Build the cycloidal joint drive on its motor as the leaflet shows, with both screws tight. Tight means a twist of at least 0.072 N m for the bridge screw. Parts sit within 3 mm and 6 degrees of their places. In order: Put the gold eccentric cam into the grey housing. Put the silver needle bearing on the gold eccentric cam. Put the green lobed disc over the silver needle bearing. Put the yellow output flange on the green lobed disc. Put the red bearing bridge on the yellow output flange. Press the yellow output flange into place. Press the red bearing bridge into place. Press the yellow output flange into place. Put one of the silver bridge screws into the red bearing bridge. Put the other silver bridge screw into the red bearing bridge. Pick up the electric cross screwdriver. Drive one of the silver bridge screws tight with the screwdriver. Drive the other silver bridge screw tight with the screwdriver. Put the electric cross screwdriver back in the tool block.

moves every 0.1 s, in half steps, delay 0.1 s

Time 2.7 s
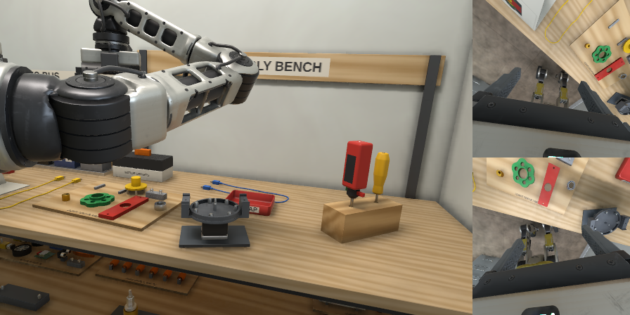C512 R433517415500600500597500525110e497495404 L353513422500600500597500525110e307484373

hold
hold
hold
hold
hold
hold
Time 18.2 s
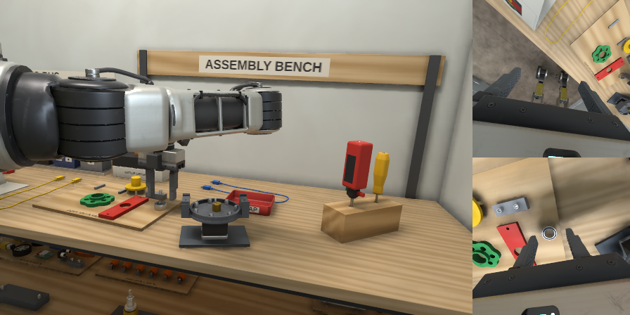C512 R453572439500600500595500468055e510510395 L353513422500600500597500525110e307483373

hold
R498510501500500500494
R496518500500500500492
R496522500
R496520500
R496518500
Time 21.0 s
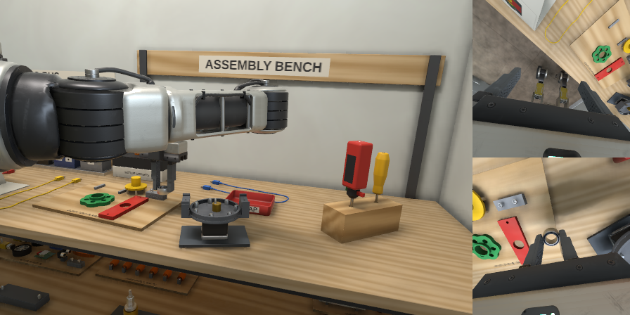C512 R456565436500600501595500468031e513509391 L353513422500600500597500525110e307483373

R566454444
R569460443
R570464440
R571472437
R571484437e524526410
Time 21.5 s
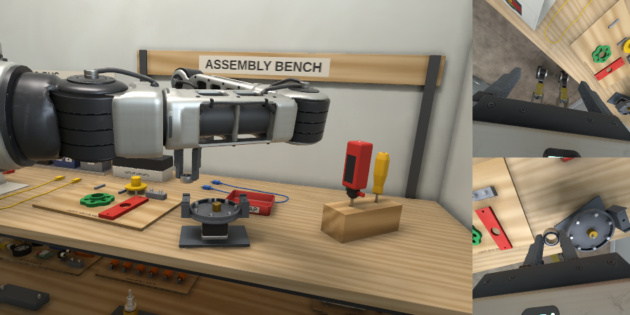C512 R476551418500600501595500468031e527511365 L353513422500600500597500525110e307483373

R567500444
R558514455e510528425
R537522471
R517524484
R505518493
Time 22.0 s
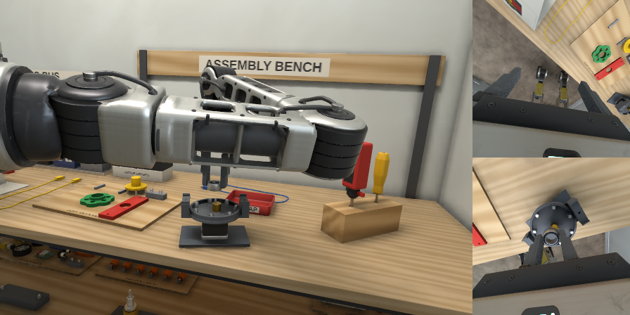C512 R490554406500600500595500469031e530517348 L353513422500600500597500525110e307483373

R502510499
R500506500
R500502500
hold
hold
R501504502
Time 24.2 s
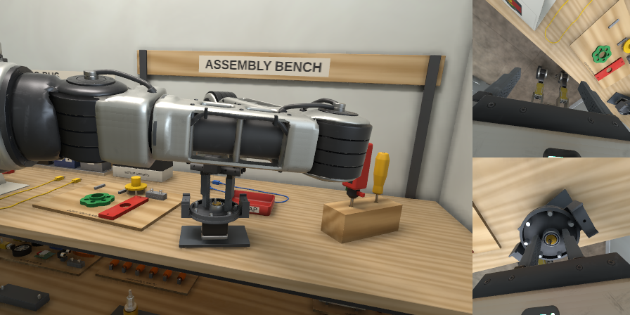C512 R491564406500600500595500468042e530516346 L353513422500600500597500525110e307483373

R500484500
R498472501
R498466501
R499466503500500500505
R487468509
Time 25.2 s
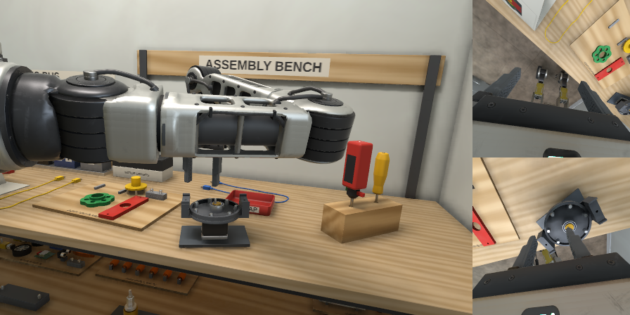C512 R477551413500600501595500469056e527511366 L353513422500600500597500525110e307483373

R412510543
R413516542e455476585
R414520544
R414518546501500502503
R411522541
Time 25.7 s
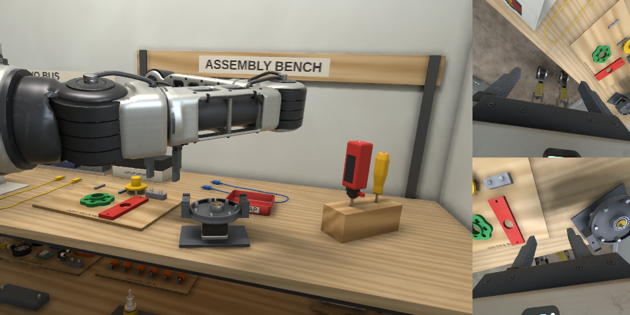C512 R453555426501600500595499468062e513505391 L353513422500600500597500525110e307484373

R412526538
R413526540
R413528542
R414530544
R416530543
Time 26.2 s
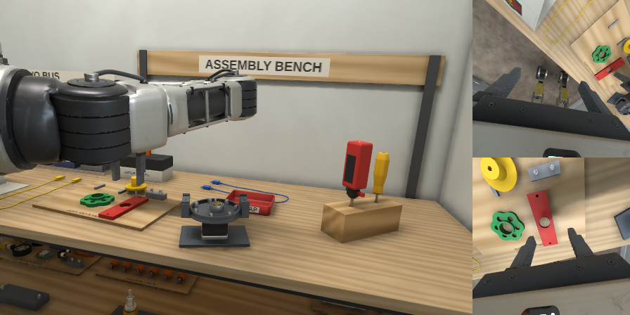C512 R428563437500600500595500468062e492505409 L353513422500600500597500525110e307484373

R420528541
R425528538
R442526531
R460524523
R481514515
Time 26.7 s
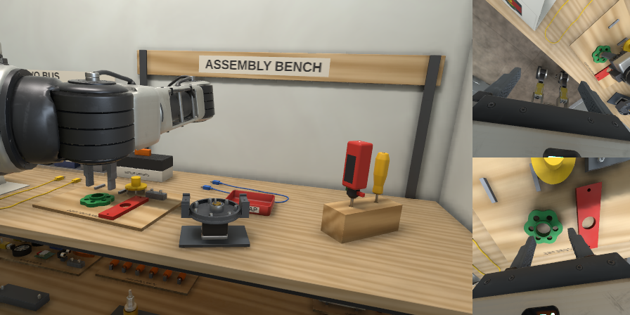C512 R408570446500600500595500468062e473509417 L352513422500600500597500525110e307484373

hold
hold
hold
hold
hold
R502512499500502500494
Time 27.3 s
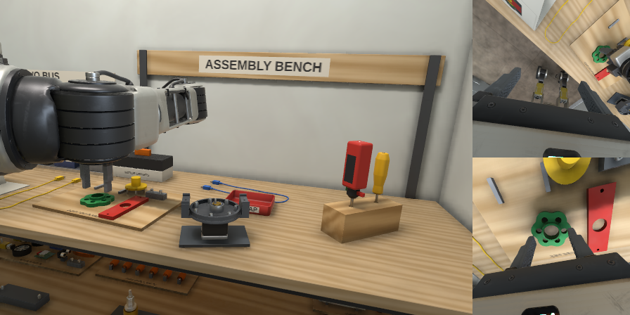C512 R407571448500600500595500469062e472509417 L353513422500600500597500525110e307484373

R501524497500502500492
R499526498
R500520500
R500512500
hold
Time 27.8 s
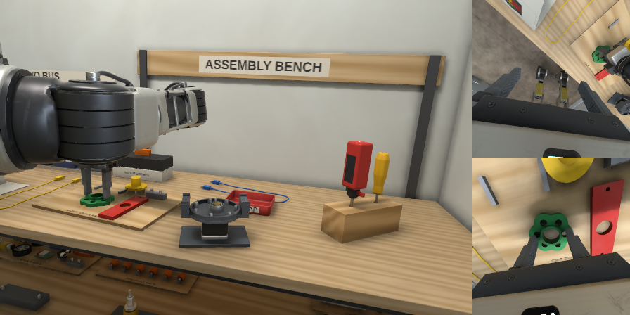C512 R407577447500600500595500468054e472512417 L353513422500600500597500525110e307484373

hold
R500500500500500500460
R500500500500500500460
R500500500500500500460
hold
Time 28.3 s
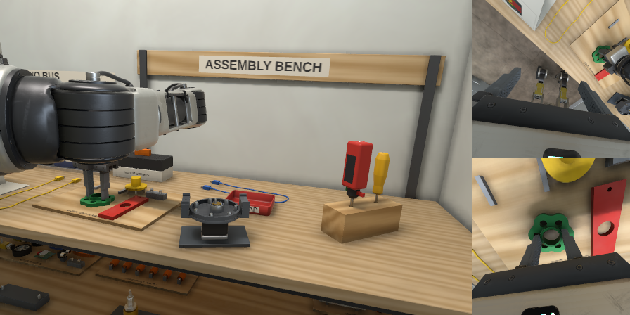C512 R407577447500600500595500468039e472512417 L353513422500600500597500525110e307484373

R500498500
R500486500
R500472500
R500468500
R500470500
R500482500
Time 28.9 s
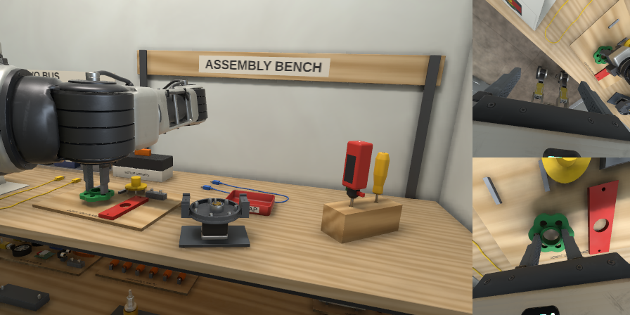C512 R407571447500600500595500468039e472509417 L353513422500600500597500525110e307484373

R500494500
hold
hold
R514486492e518486495
R533470485500498500500
R555460475
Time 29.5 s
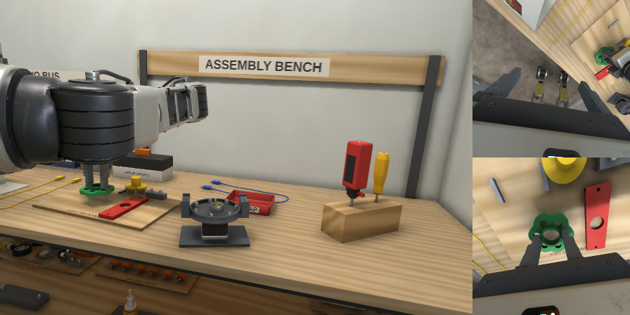C512 R408569447500600500595500468039e474507417 L352513423500600500597500525110e307483373

R571458467500496500500
R581458461
R586462456499496498500
R587468456497496499500
R589472455497496499500
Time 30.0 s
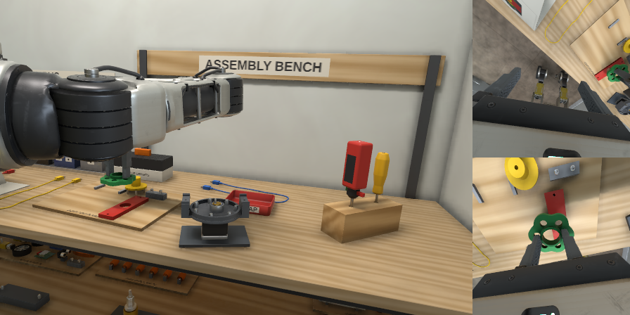C512 R430557436500600501596501471039e498503405 L353513422500600500597500525110e307483373

R592474455499496498500
R595476456499496498500
R594478454500494500500
R593480453
R594486454499496498500
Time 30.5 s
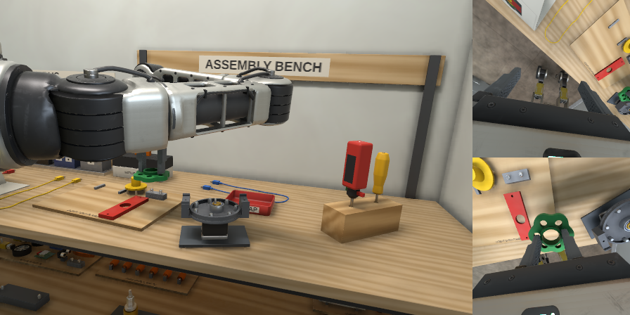C512 R453551425500600501597501475039e515505389 L353513422500600500597500525110e307483373

R595492456497496499500
R595498456497496499500
R594502454499496498500e531534402
R586506456
R573510463500498500500
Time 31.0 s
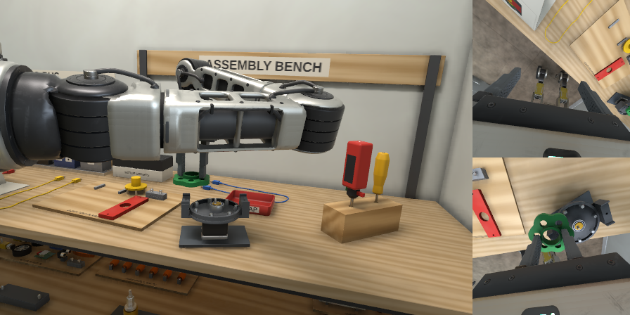C512 R481549411500600501598500479039e529514357 L353514422500600500597500525110e307484373

R550516475e506522443
R527522488499498498500
R512518496
R504512500
hold
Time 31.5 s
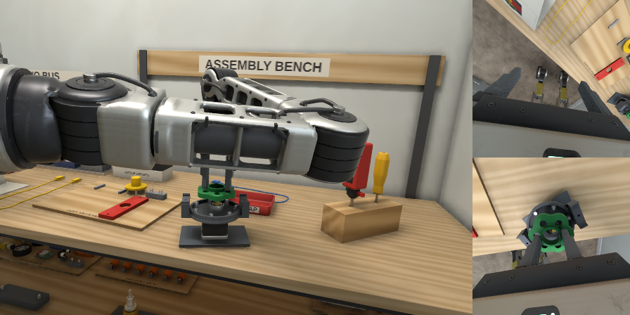C512 R491554406500600500598500480039e530517348 L353513422500600500597500525110e307484373

hold
hold
R500506500
R500510500
R500514500
R498516501
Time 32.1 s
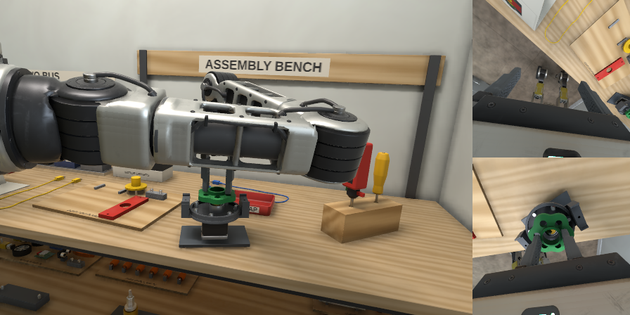C512 R491555406500600500598500480039e530517347 L353513422500600500597500525110e307484373

R498518501
R499518498
R501518497
R500518500
R500516500
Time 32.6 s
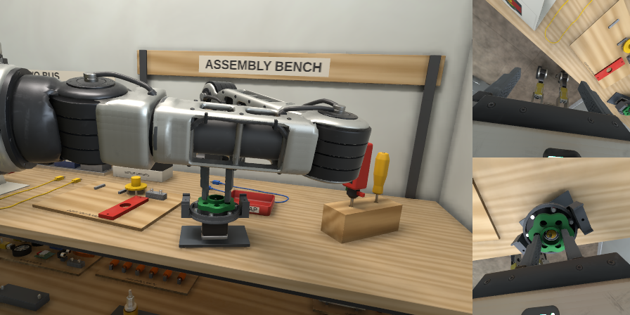C512 R491561406500600500598500480039e530517346 L353513422500600500597500525110e307484373

R500512500
R500506500
hold
hold
R500502500500500500514
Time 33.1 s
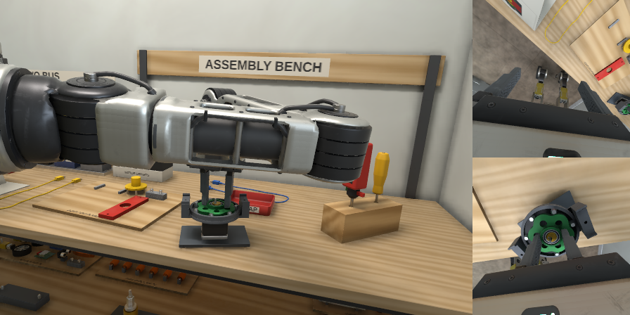C512 R491563406500600500598500480039e530517346 L353513422500600500597500525110e307484373

R500502500500500500511
hold
hold
R500492500
R500482500
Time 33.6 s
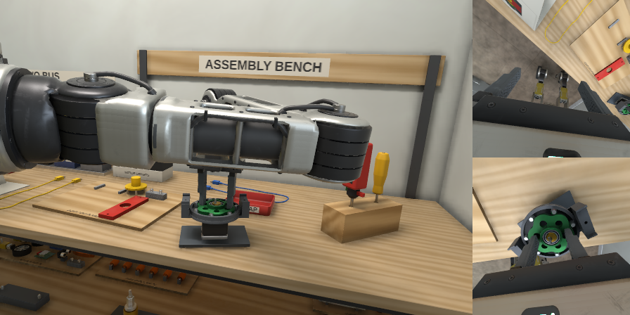C512 R491562406500600500598500480050e530517346 L353513422500600500597500525110e307484373

R500474500
R500472500
R498474510500500500507
R493482529
R483492552500500500509
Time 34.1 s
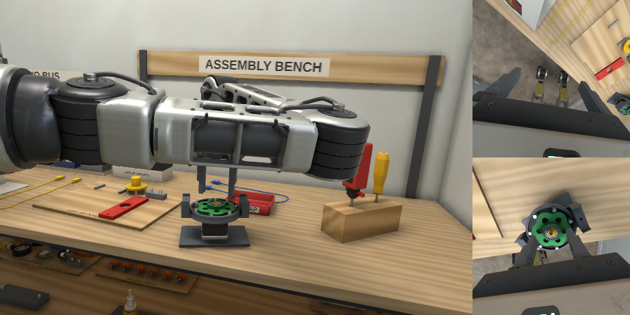C512 R490556409500600500598500480057e530515350 L353513422500600500597500525110e307484373

R474500575
R469508587500500500505
R468516589
R468522588e471480581
R468528588
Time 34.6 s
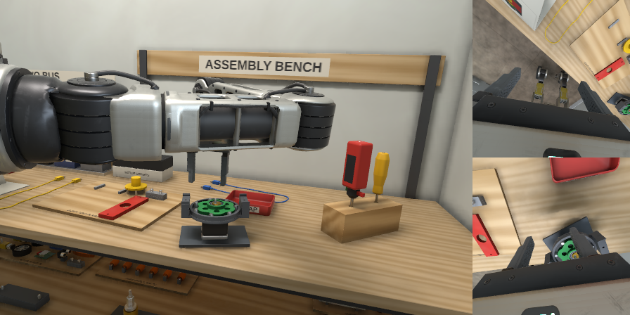C512 R482558432500600500598500480069e524510374 L353513422500600500597500525110e307483373

R470534584e462486573 Le500498500
R471540577
R477536567502500499504
R483536550
R489526531503500501497
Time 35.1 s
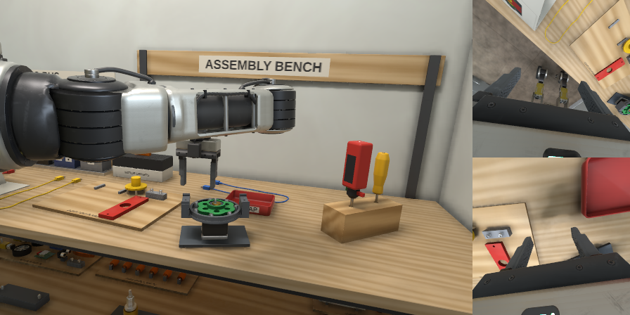C512 R475568451500600499598500480073e513509391 L352513422500600500597500525110e307483372

R496510514
hold
R500500500
hold
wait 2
R479494507
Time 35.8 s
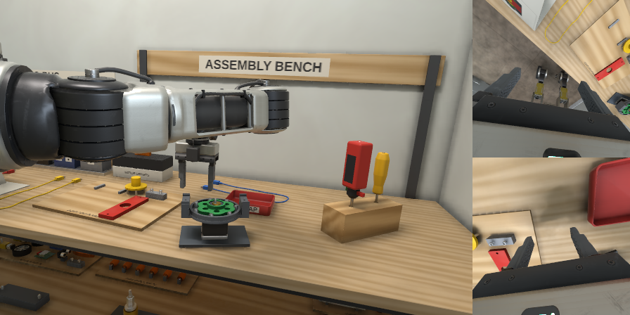C512 R474570453500600501598500480070e513509392 L353513422500600500597500525110e307483372

R454488516
R431482523e457484543
R418480528
R412476531
R412478531
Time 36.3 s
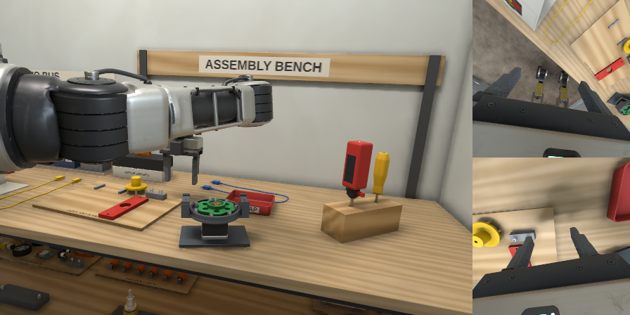C512 R458565459500600501598500480070e501506403 L352513422500600500597500525110e307483372

R412480531
R413486528
R418494528
R424502527
R439514521
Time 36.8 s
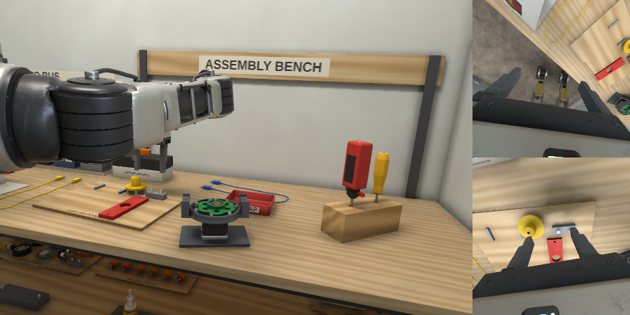C512 R434562467500600500598500480070e480505414 L353513422500600500597500525110e307483372

R457522514
R479514507
hold
hold
hold
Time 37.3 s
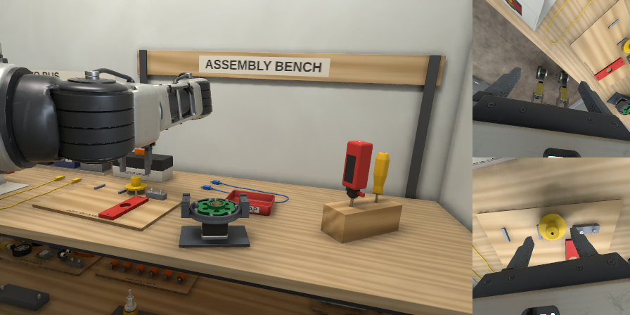C512 R426565470500600500598500480070e475506416 L353513422500600500597500525110e307483372

hold
R500510500500500500480
R502522499500500500474
R502528499
R501526502
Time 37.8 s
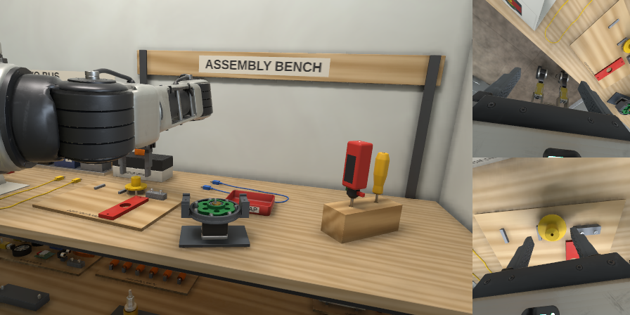C512 R426568469500600500598500480070e475508416 L353513422500600500597500525110e307483372

R500522500
R499516498
R500508500
hold
hold
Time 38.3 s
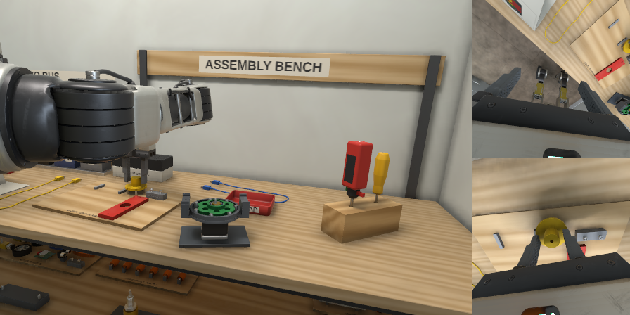C512 R426572469500600501598500480044e475510416 L353513422500600500597500525110e307483372

R498500501500500500460
R500500500500500500460
R500500500500500500461
hold
R500498500
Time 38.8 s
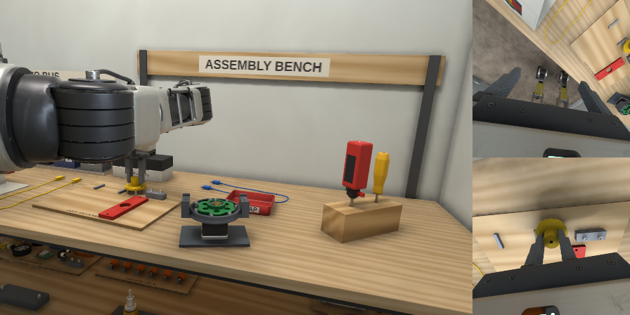C512 R426572470500600501598500480027e475510416 L353513422500600500597500525110e307483372

R500486500
R499474498
R499468498
R499472498
R500482500
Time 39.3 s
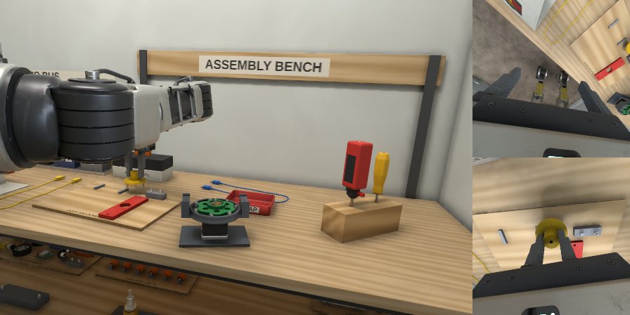C512 R426566469500600501598500480027e475507416 L353513422500600500597500525110e307483372

hold
hold
hold
R510486490500502500500
R522472477
R540462460500504500500e555474480
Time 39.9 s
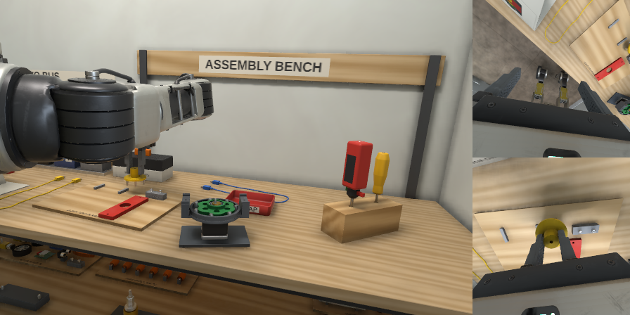C512 R428563468500600501598500479027e479505415 L352513423500600500597500525110e307483372

R553458447
R562460437498504501500
R568464432497506499500
R571464430497506499500
R571466430498506501500
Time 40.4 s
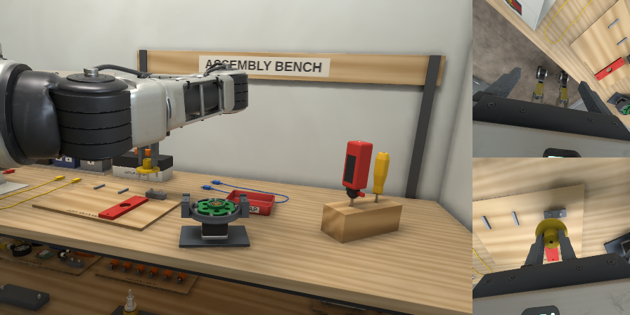C512 R444553452500600501597500475027e501501403 L353513422500600500597500525110e307483373

R573472429498508501500
R574476431499508498500
R573478434499506498500
R571480433497506499500
R571484430497506499500
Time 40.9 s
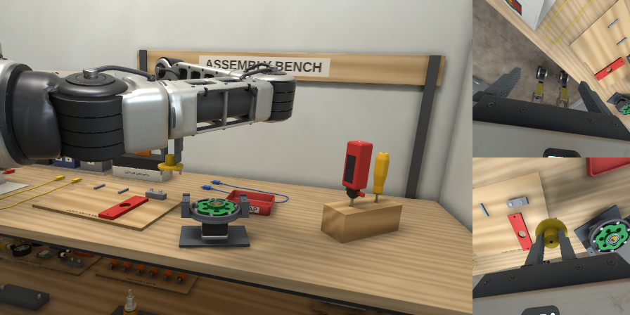C512 R464546433500600501595500469027e519504383 L353513422500600500597500525110e307483373

R571488426498506501500
R571494426500506500500
R570498428499506498500e530540411
R564506436497504499500
R556514447497504499500
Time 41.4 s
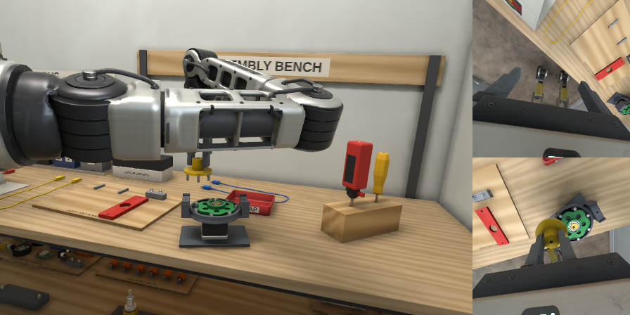C512 R483544413500600501593500464027e528514359 L352514422500600500597500525110e307484372

R537520464e507528446
R521522480
R510518493
R503514496
R500506500
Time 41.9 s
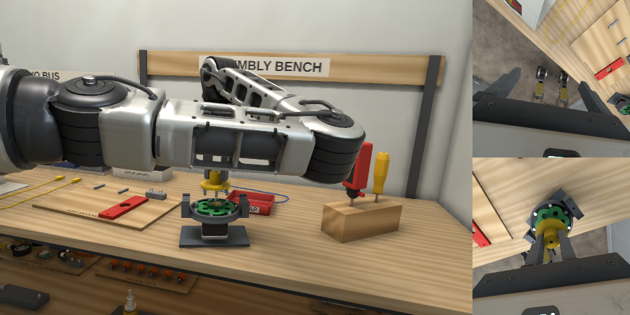C512 R490549406500600500593500462027e529518350 L353513422500600500597500525110e307484372

hold
hold
hold
R498508501
R498516501
R498520501
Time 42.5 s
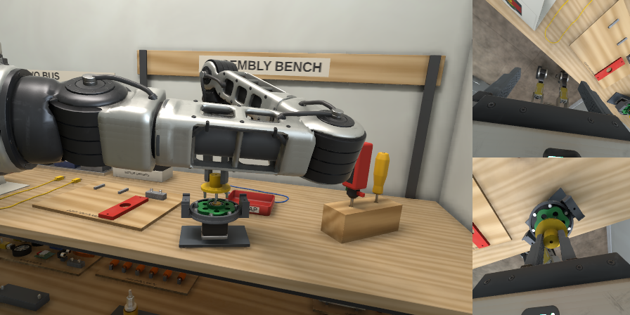C512 R490550406500600500593500462027e529518350 L353513422500600500597500525110e307484372

R501522502
R501522502
R500520500
R500518500
R500514500
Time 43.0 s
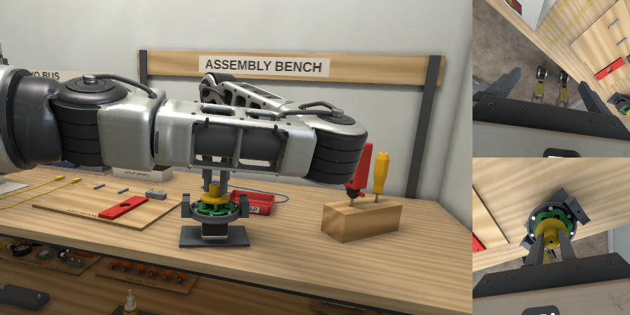C512 R490556406501600500593499462027e530518348 L353513422500600500597500525110e307484372

R498508501
hold
hold
R500502500500500500514
R500502500500500500512
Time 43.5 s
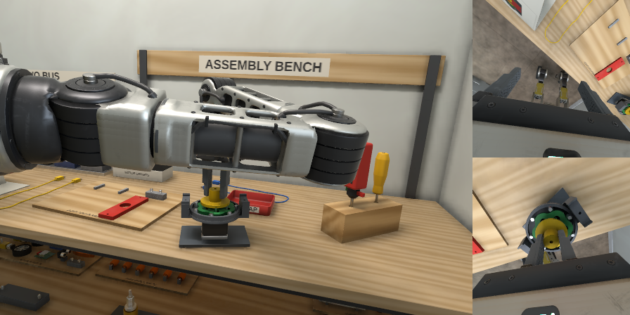C512 R490558406501600500593500462029e530518348 L353513422500600500597500525110e307484372

hold
hold
R500498500
R498486501
R498472501
R500468500
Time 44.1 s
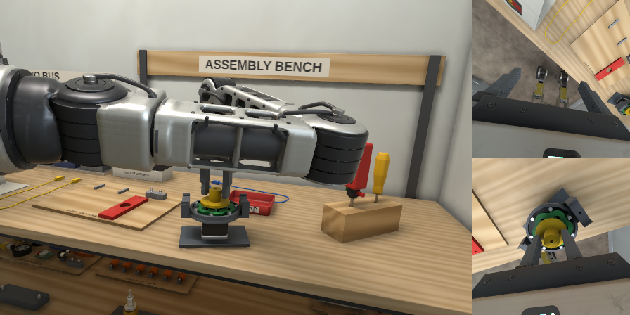C512 R490556407501600500593500462039e530518349 L353513422500600500597500525110e307484372

R501468502500500500506
R489472508
R472476515500500500510
R448482526
R429490536500498500506
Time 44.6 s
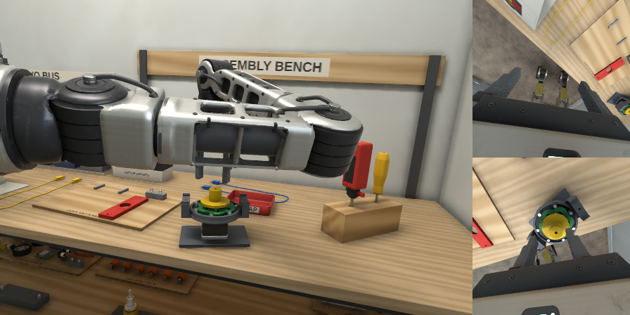C512 R486548409501600500593500462054e529514358 L353513422500600500597500525110e307484372

R417504540
R415516541500498500505e472464583
R415524541501498502500
R417532540501498502500e459472576
R418538542501496502500
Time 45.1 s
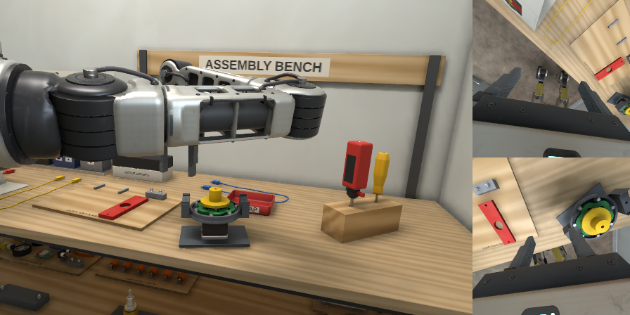C512 R463551420500600500593500464065e520505382 L353513422500600500597500525110e307483373

R419538543
R420544541
R422546542500498500505
R426546540
R433544536501498502496
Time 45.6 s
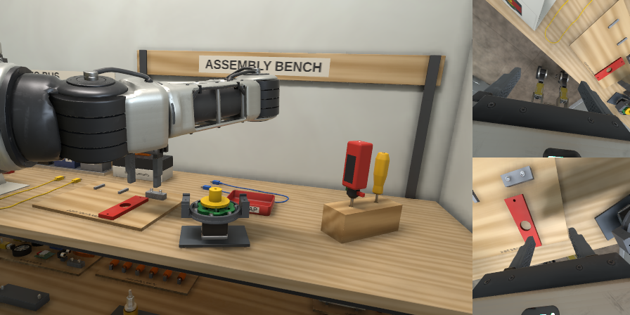C512 R440563432501600500594499466070e503504401 L353513422500600500597500525110e307483372

R449538527
R465530519503498501500
R481518510
hold
hold
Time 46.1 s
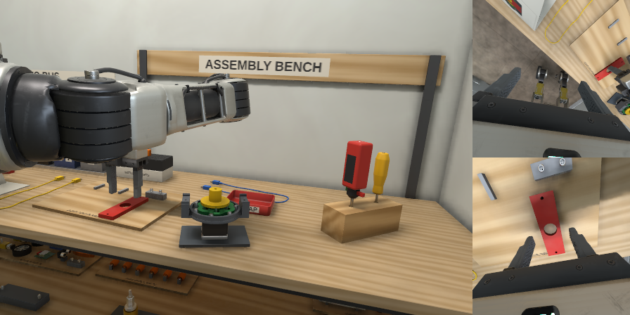C512 R430571437500600500595500467066e495506408 L353513422500600500597500525110e307483372

hold
hold
hold
R500512500500500500495
R501526502500500500491
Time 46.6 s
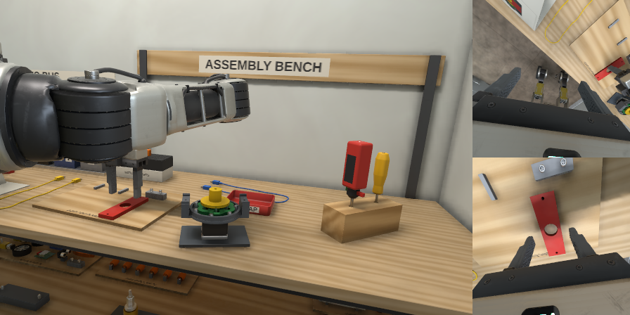C512 R430572437500600501595500467061e495506407 L353513422500600500597500525110e307483372

R501532502e495504503
R498532501
R498524501
R498518501
R499510503
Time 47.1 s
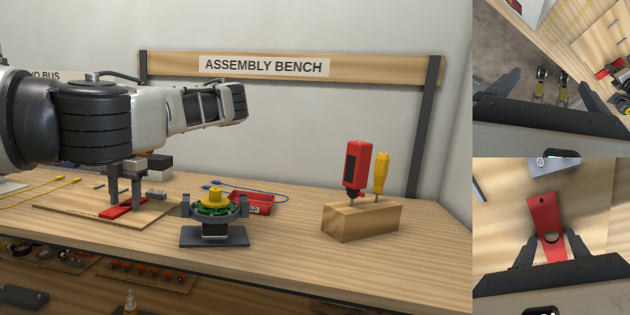C512 R429579437500600501595500467057e494508408 L353513422500600500597500525110e307484372

hold
hold
R501500497500500500460
R501500497500500500460
R500500500500500500460
